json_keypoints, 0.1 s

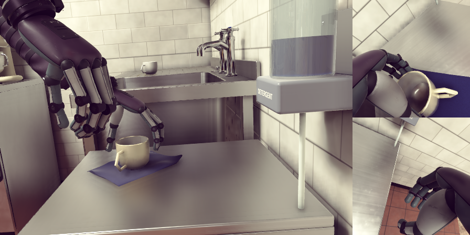R 601 -244 192, -15 13 -98, 93 -31 -18, 32, tips 15 18 140, 21 66 141, 4 65 141, -13 66 136, -27 69 121. L 628 56 59, -1 -2 -100, -100 6 1, 108, tips 15 19 139, 21 -104 141, 4 -104 140, -13 -104 136, -28 -104 122. Camera 751 -675 281, -1 98 -21, 100 -1 -7
{"right": {"points": [618.9, -259.2, 309.9, 576.7, -235.8, 197.0, 625.7, -252.0, 187.5], "thumb": [15.1, 18.1, 139.8], "index": [21.0, 65.8, 140.6], "middle": [3.7, 65.3, 140.6], "ring": [-12.7, 66.3, 135.7], "little": [-27.2, 68.7, 120.7]}, "left": {"points": [628.8, 59.0, 179.0, 564.3, 60.4, 59.3, 691.7, 52.2, 58.7], "thumb": [14.8, 19.0, 139.4], "index": [20.8, -103.8, 141.0], "middle": [3.8, -103.6, 140.3], "ring": [-13.1, -103.7, 136.1], "little": [-27.6, -103.6, 121.8]}}

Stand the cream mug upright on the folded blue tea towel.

{"right": {"points": [618.9, -259.0, 310.0, 576.6, -235.6, 197.1, 625.8, -251.8, 187.5], "thumb": [15.1, 18.0, 139.8], "middle": [3.7, 66.1, 141.0]}, "left": {"points": [628.7, 58.9, 181.6, 564.2, 60.2, 61.9, 691.6, 52.0, 61.3], "thumb": [14.9, 18.8, 139.7], "index": [21.4, -103.7, 141.0], "middle": [3.8, -104.5, 140.3], "ring": [-13.0, -103.9, 136.1], "little": [-27.8, -106.3, 120.1]}}
